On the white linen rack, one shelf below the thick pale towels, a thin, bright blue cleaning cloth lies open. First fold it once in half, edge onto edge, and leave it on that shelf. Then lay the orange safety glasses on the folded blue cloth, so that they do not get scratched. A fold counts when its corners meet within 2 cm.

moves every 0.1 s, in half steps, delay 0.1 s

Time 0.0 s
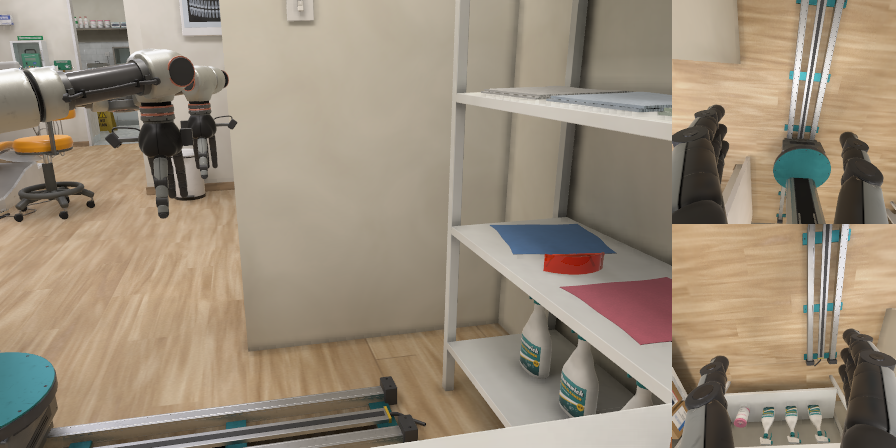C517 R419561499500600500482500598126t500425645i523574647m500574647r477574647e367513435 L408569620500600500518500402126t500576645i523426647m500426647r477426647e340521666

hold
R500494500 L500496500
R500482500e500482500 L500482500e500482500
R500466500e500466500 L500466500e500466500
R500454500e500456500 L500454500e500456500
R500450500e500454500 L500450500e500454500
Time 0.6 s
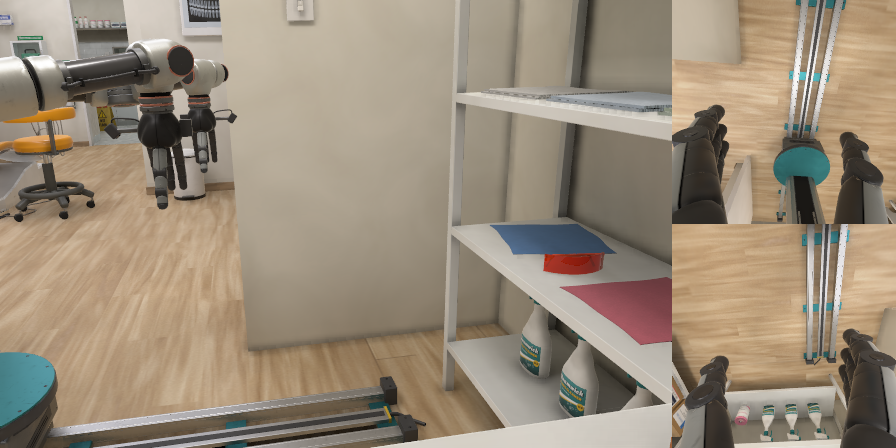C517 R419554499500600500482500598126t500425645i523574647m500574647r477574647e367507436 L408562620500600500518500402126t500576645i523426647m500426647r477426647e340514666

R500450500e500454500 L500450500e500452500
R500454500e500456500 L500454500e500454500
R500458500e500456500 L500456500e500456500
R500462500e500458500 L500460500e500458500
R500470500e499462498 L500472500e500464500
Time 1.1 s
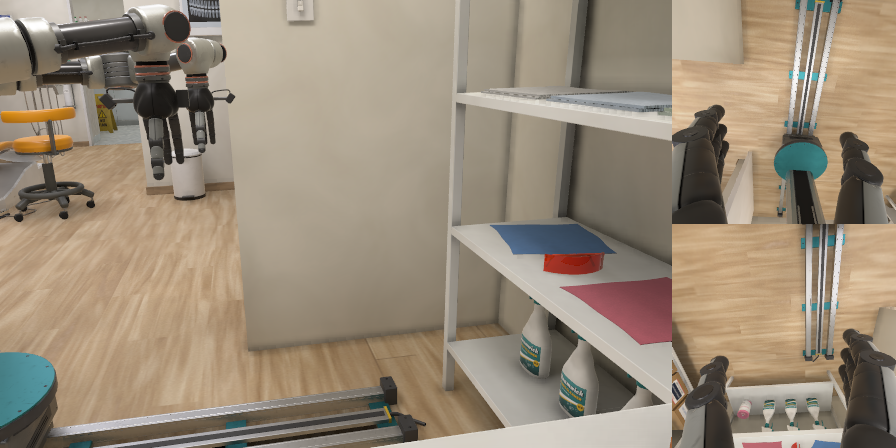C517 R419542499500600500482500598126t500425645i523574647m500574647r477574647e367494436 L408550620500600500518500402126t500576645i523426647m500426647r477426647e340502666

L500486500
hold
hold
hold
hold
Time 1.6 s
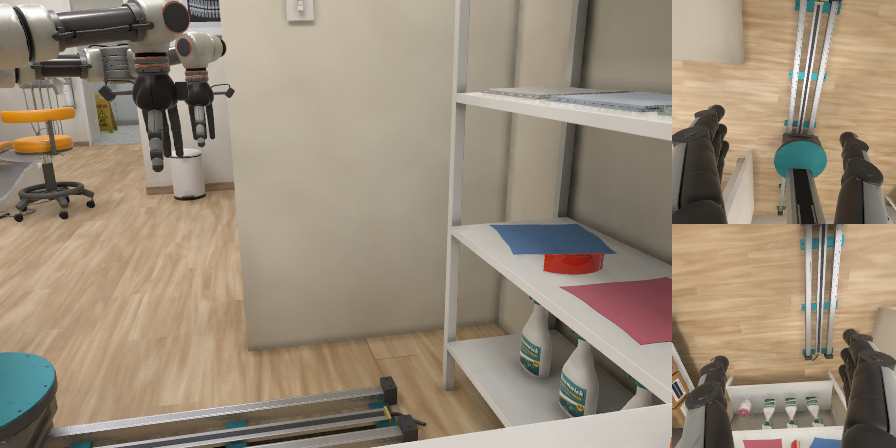C517 R419540499500600500482500598126t500425645i523574647m500574647r477574647e367492435 L408548620500600500518500402126t500576645i523426647m500426647r477426647e340500666

hold
Li500496498r500496498
Li500487494r500487494
Li500482490r500482490
Li500477485r500477485
Li500484489r500484489
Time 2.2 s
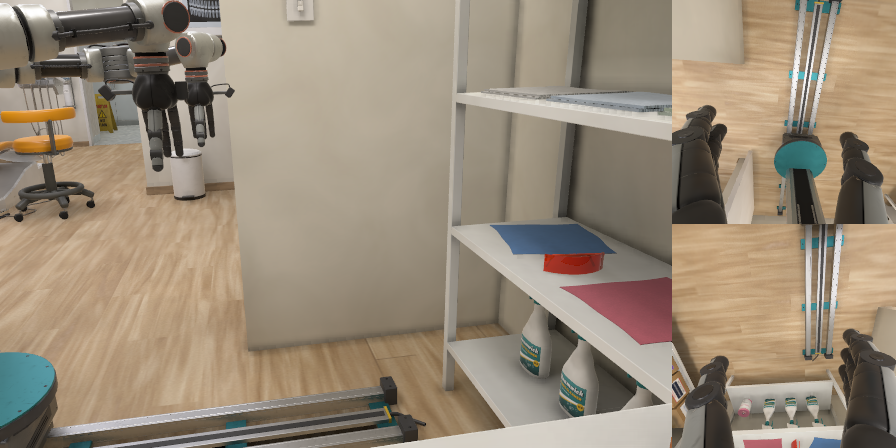C517 R419540499500600500482500598126t500425645i523574647m500574647r477574647e367492435 L408548620500600500518500402126t500576645i523413640m500426647r477413640e340500666

Li500488491r500488491
Li500495496r500495496
hold
Rt500502500i500498500m500498500r500498500 L502502499t500498500i500499499m500502500r500499499
R500506497506492498500t500507500i500492500m500492500r500492500 L506510491493502500500t500492500m500508500
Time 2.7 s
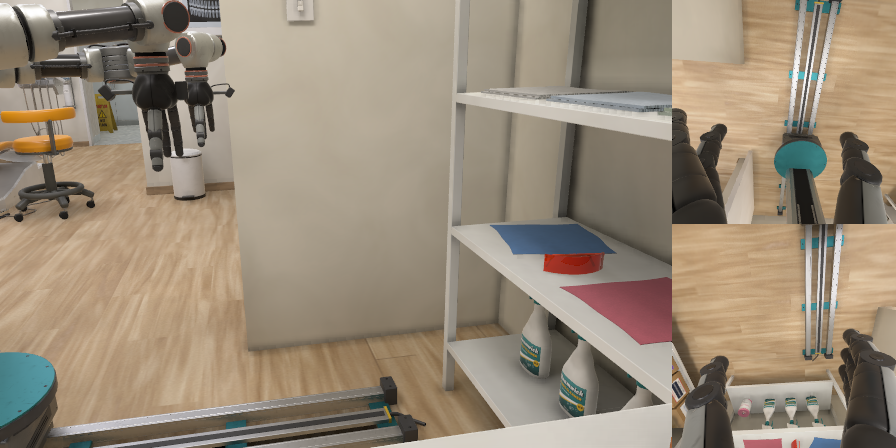C517 R419540499500600500482500598126t500425645i523573647m500573647r477573647e367492435 L408548620500600500518500402126t500575645i523398629m500426647r477398629e340500666

R501514494513482498500t500512500i500488500m500488500r500488500 L512522482484502499500t500488500m500512500
R502526489523470494500t500511500i500489500m500489500r500489500 L523540466473502497500t500489500m500511500
R500538483533458488500t500509499i500490499m500490499r500490499 L532558452460504497500t500491500m500511500
R498544480539450482500t500507499i500489499m500489499r500489499 L535568445452502495500t500493500m500511500
R494546477539448479500t500506500i500489500m500489500r500489500 L535570443450498492500t500494500m500511500
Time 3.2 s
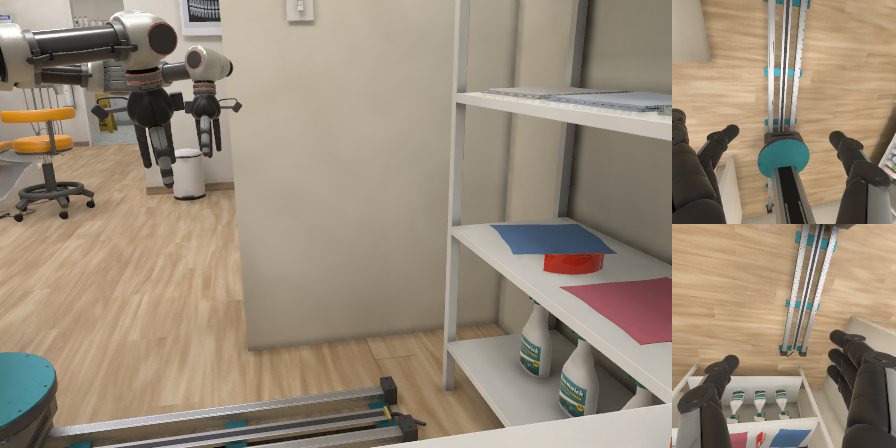C517 R419548496505597524451481585099t500439645i523556647m500556647r477556647e358500424 L415560609501596471515472405100t500561646i523398629m500444647r477398629e340512663

R490546480538448475500t500506500i500488500m500488500r500488500 L533572447450496489500t500494499m500511499
R487546482538452470500t500507500i500487500m500487500r500487500 L528572453448492486500t500493499m500504500
R484546485535456467500t500509500i500488500m500488500r500488500 L521570458447488484500t500492499m500505500
R483546487533458467500t500510500i500488500m500488500r500488500 L515568462448484483500t500492500
R483546493530462463500t500510499i500495500m500495500r500495500 L509564469452478481500t500502500m500504500
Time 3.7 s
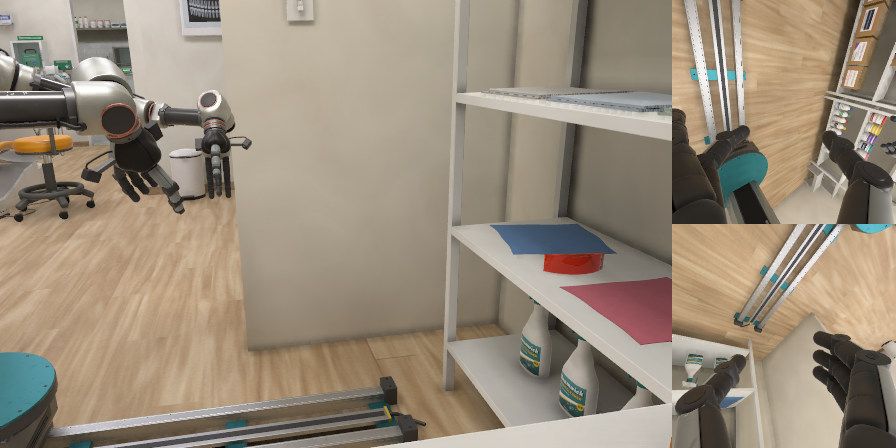C517 R416560493511582557415478547072t500449645i523538647m500538647r477538647e343512410 L422578595515572432516430430080t500552645i523398629m500454647r477397629e334536659

R482546496529468462500t500510500i500495500m500495500r500495500 L502562472454472481500t500498501i500503503m500510500r500503503
R480546500525472460500t500510500i500497500m500497500r500497500 L492556479455468483500t500498500i500500501m500501500r500500501
R481548504522474459500t500510500 L485550483457464484500t500494500m500498500
R483550510520478459500t500501500 L479546491461460487500i500499499r500499499
R485552516517482458500t500504500i500496500m500496500r500496500 L473542493463456490500
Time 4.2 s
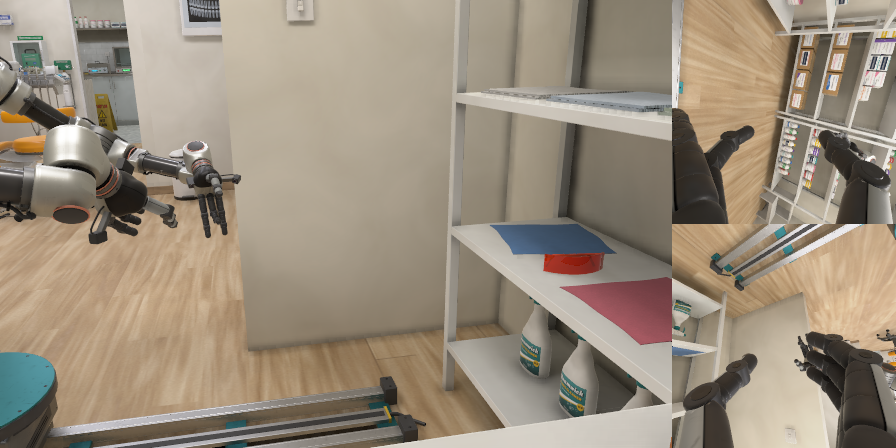C517 R411572494519561577402505520055t500461645i523533647m500534647r477534647e331521405 L420592590546537419519407468074t500548645i523399631m500456647r477399631e313562656

R483554525514488455500t500504500i500499500m500499500r500499500 L466536495464452494500i500498498r500498498
R485558533512492452500t500503500i500499500m500499500r500499500 L461530494466448500500
R486564545508496450500i500501500m500501500r500501500 L456524494467446506500
R485570558504504448500t500502500 L455518493469446508500
R483572569500516448500 L452514495471448511500
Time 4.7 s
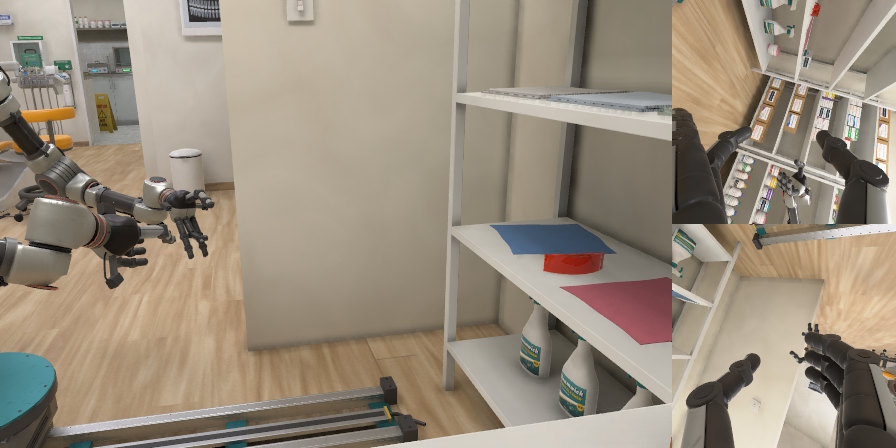C517 R407588505537542583413546516051t500463645i523532647m500532647r477532647e321540409 L411599589579517441527404508074t500547645i523399631m500455647r477399631e285581646

R479570577494526450500 L448510493473448514500
R476560576486534456500 L447508491478452514500e429516467
R474548573482540461500 L446506490482456513500e444510477
R471534566479540468500 L446504487492460513500e461506491
R466520562475538476500e465562567 L446504487501464514500
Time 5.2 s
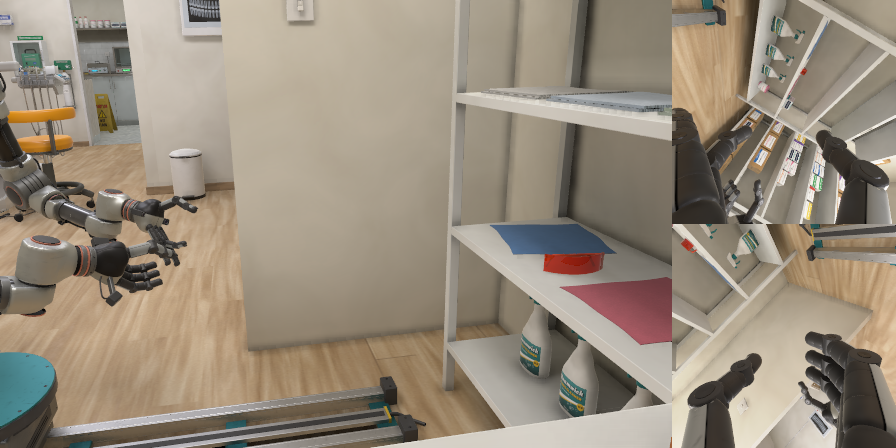C517 R402603523573531561443577528050t500465645i523533647m500533647r477533647e303570428 L397602587594522475530411536074t500547645i523399631m500455647r477399631e269585641

R463506559472532481500e492540557 L446504487507466517500
R463498554468528486500 L445502485512468521500
R467490553463520497500 L447498484517470527500
R468486555460510509500 L446496487519472530500
R474482553458498520500 L443490487523474532500
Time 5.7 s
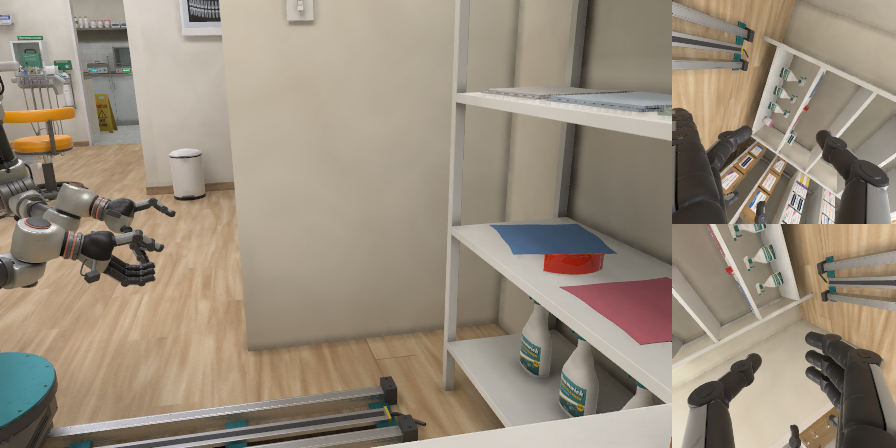C517 R393603536585541533454588511050t500465645i523533647m500533647r477533647e305578442 L382602585590542505538414534074t500547645i523399631m500455647r477399631e264588632

R480480551458488528500 L442486488526476536500
R483480545462482530500 L443484489523480535500
R484480536468478528500 L449486490518484532500
R489482525478480521500 L463488493512490523500
R492486516487486512500 L475490496508494514500
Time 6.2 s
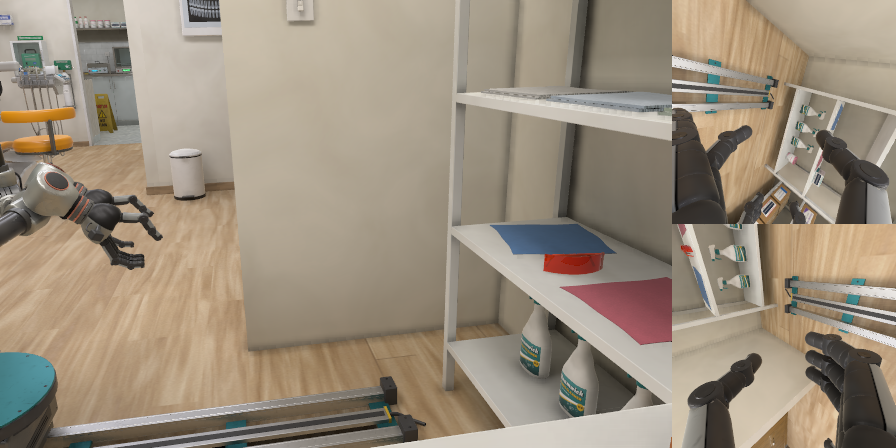C517 R387600546568568528436573476050t500465645i523533647m500533647r477533647e321577452 L368600583573562527557422526074t500547645i523399631m500455647r477399631e264590617

R496492508 L489494498503496508500
R500496503498498501500 L497498500502498503500
R501500502
hold
hold
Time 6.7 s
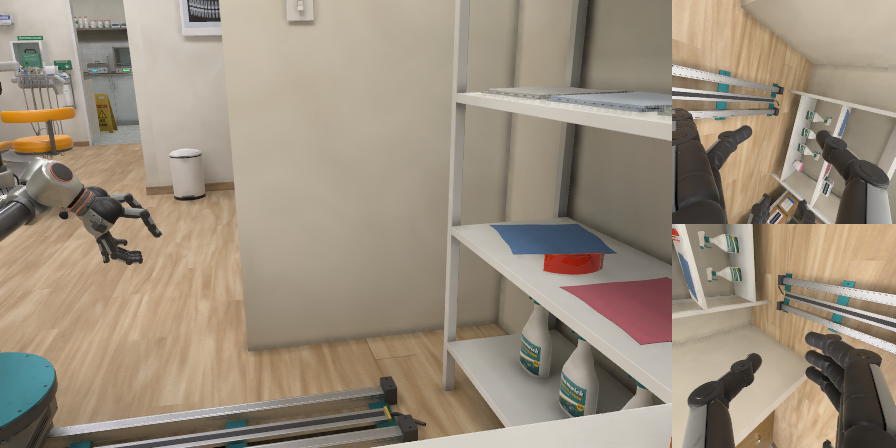C517 R387599547565570528435571472050t500465645i523533647m500533647r477533647e323577452 L366599583571564530559423525074t500547645i523399631m500455647r477399631e264590615

B502500500
B507500499
B513500498
B519500497
L500502500 B525500496
B530500495
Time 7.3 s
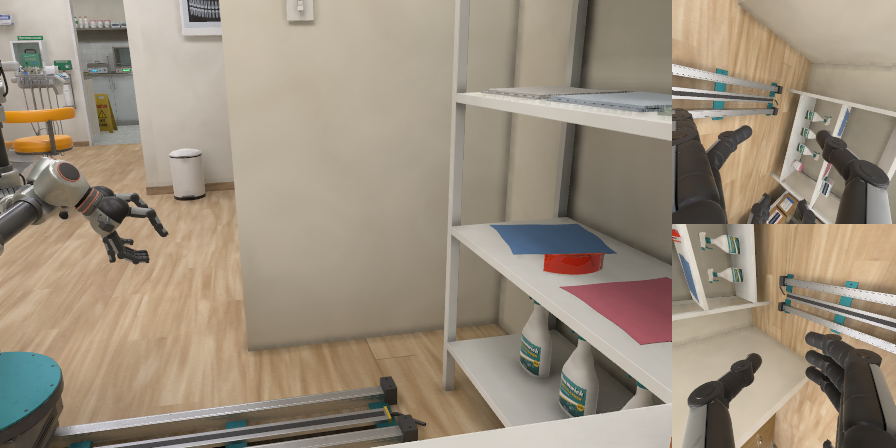C517 R393599547566570527435571473050t500465645i523533647m500533647r477533647e331577453 L373599583571564530559423525074t500547645i523399631m500455647r477399631e272590616

B534500495
B539501494
R500500500 B544501494
B549500493
B553501492
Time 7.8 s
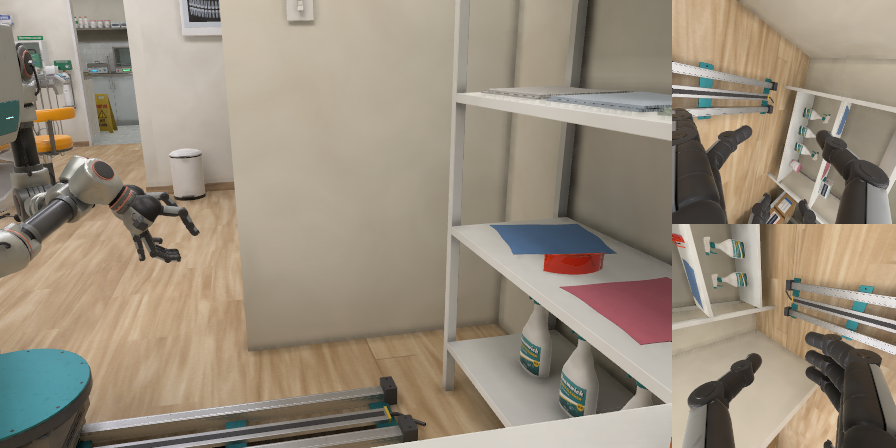C517 R414599548566570526435571474050t500465645i523533647m500533647r477533647e350577456 L394599585571564528560423524074t500547645i523399631m500455647r477399631e296590620

B556502491
B559502491
B563503491
B566504490
B568504489
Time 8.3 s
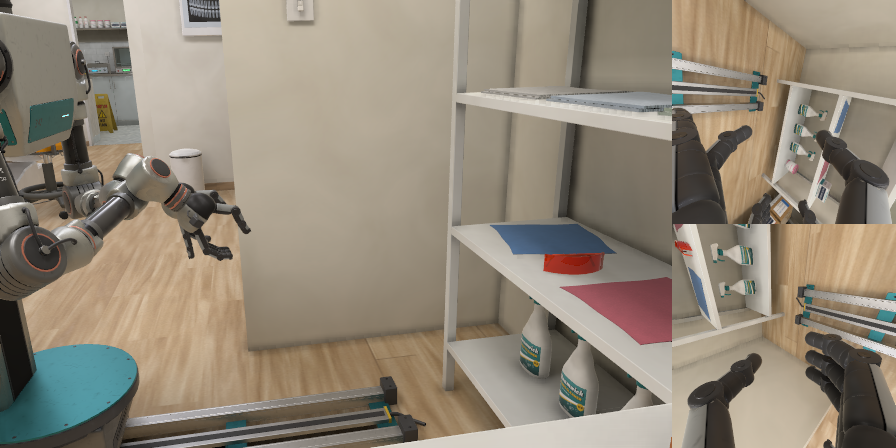C517 R445599549567570524434571477050t500465645i523533647m500533647r477533647e380577460 L427599587572564526560423521074t500547645i523399631m500455647r477399631e331590626

B570504489
B572505489
B573506489
B573507489
B573508489
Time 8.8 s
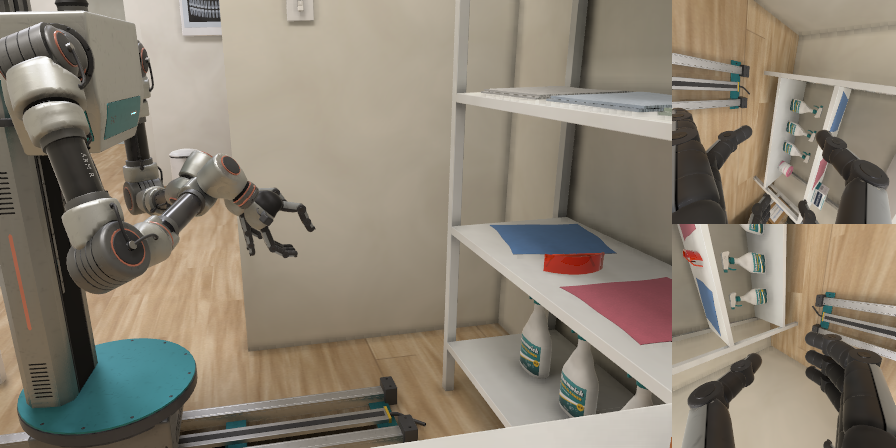C517 R484599551568570521433571479050t500465645i523533647m500533647r477533647e414577464 L467599589573564523561423519074t500547645i523399631m500455647r477399631e373590632

B573508489
B573508489
B571509489
B569509490
B568509490
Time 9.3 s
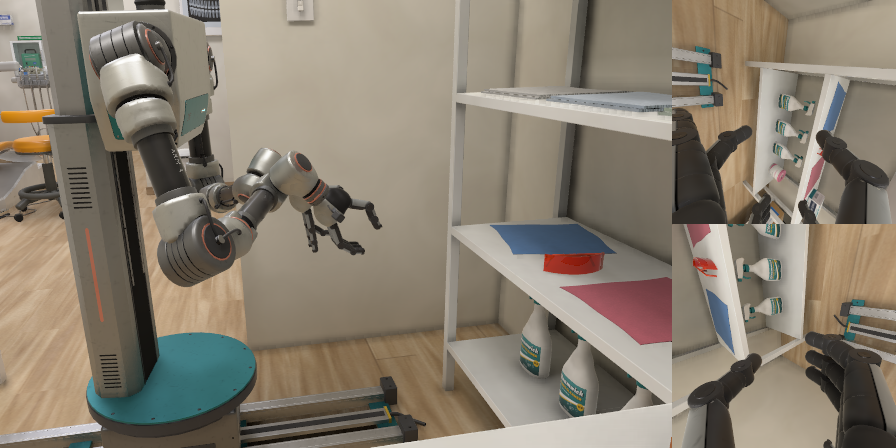C517 R522599553569570518432571482050t500465645i523533647m500533647r477533647e449577469 L507599591574564519562423516074t500547645i523399631m500455647r477399631e414590638

B566510490
B563510490
B559510491
B555510491
B552509492
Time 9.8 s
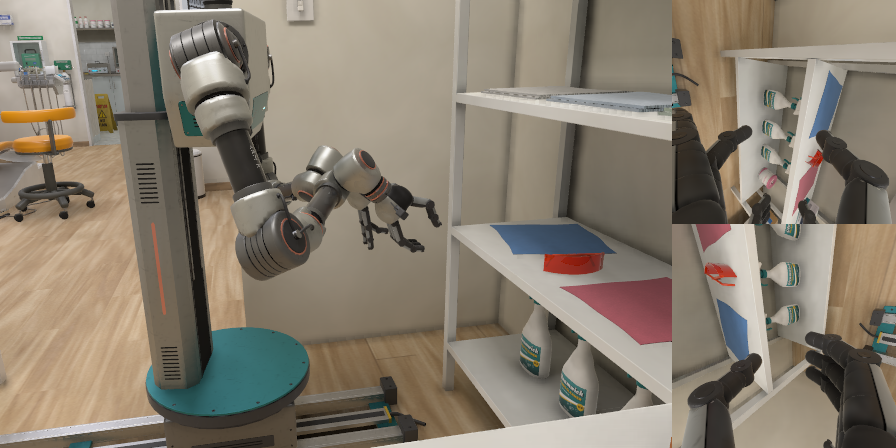C517 R556599555569570516431571485050t500465645i523533647m500533647r477533647e479577474 L542599594575564517563423514074t500547645i523399631m500455647r477399631e450590644

B548509493
B544509493
B539508494
B534507495
B529506496
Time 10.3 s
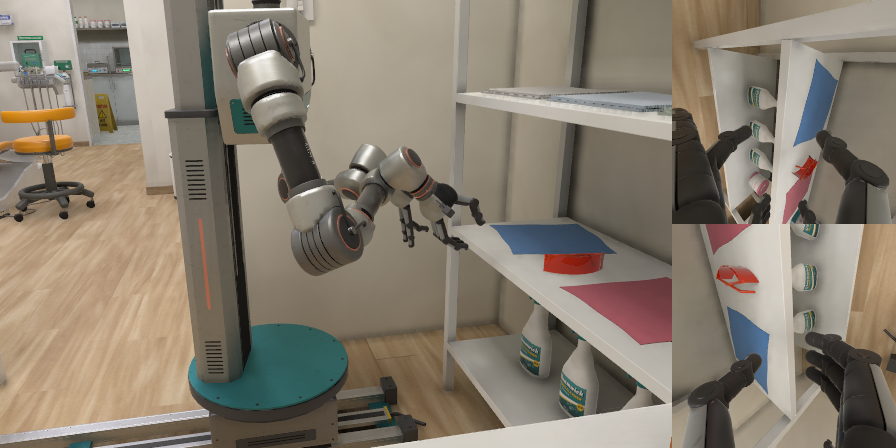C517 R580599556570570514431571486050t500465645i523533647m500533647r477533647e500577477 L567599595575564515563423512074t500547645i523399631m500455647r477399631e475590648

B524505496
B518504497
B513503498
B508501499
hold
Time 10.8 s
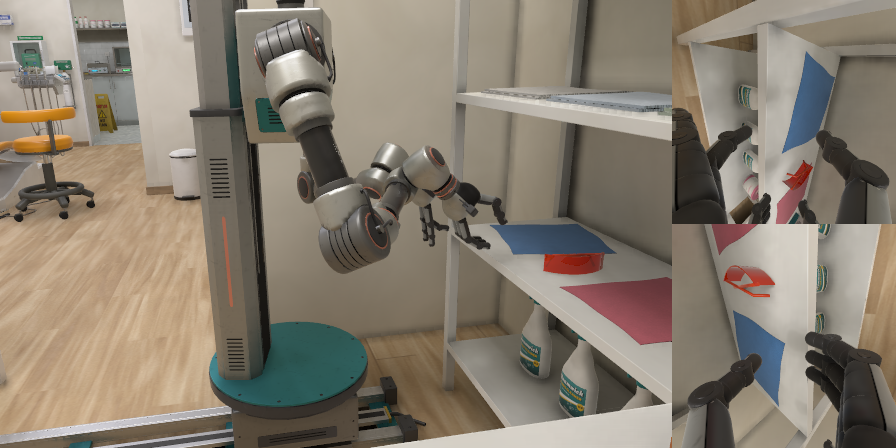C517 R590599556570570513431571487050t500465645i523533647m500533647r477533647e508577478 L577599596575564514563423512074t500547645i523399631m500455647r477399631e485590649

hold
hold
hold
hold
R511502509499502506500
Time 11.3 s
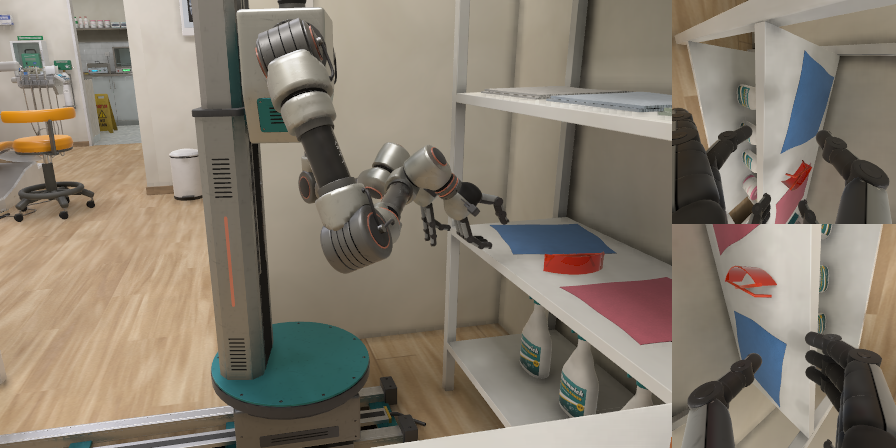C517 R590599556570570513431571487050t500465645i523533647m500533647r477533647e508577478 L578599596575564514563423512074t500547645i523399631m500455647r477399631e485590649

R525504521499504513500
R547510538498508524500
R564514550497512534500
R574514558497514540500
R576514561498514541500
